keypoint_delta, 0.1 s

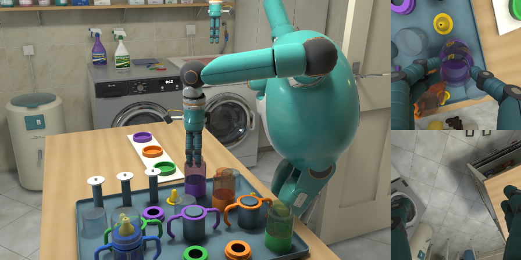R 88 242 1732, 0 100 0, -7 0 -100, 126, tips 0 -75 146, 12 74 147, -12 74 147. L -2 454 927, 1 100 -1, 7 0 100, 37, tips 0 27 145, 12 -27 146, -12 -27 146. Base. Camera 580, 0 37 93, 100 0 0

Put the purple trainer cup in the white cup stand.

R500500500 L481486537500500485502500514t500488497i500510498m500510498 B500500500
